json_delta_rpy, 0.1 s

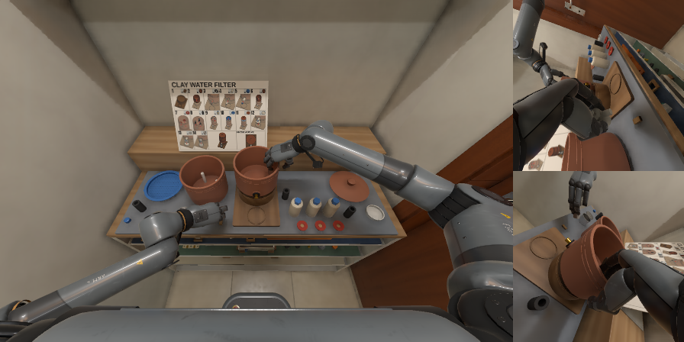R 588 -88 191, 26 0 -97, 0 100 0, 36, tips 17 20 123, 26 73 125, 6 74 124, -15 73 121. L 415 151 123, 58 0 -82, -20 97 -13, 16, tips 16 -28 123, 25 -61 125, 6 -61 124, -14 -43 57. Base. Head 0 50. Camera 127 0 710, 64 0 -77, 0 -100 0

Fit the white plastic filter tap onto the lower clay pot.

{"left": {"position": {"x": 0.4, "y": -9.2, "z": 0.7}, "rotation": {"roll": -0.1, "pitch": -3.5, "yaw": 0.0}, "grip": 0.02}}
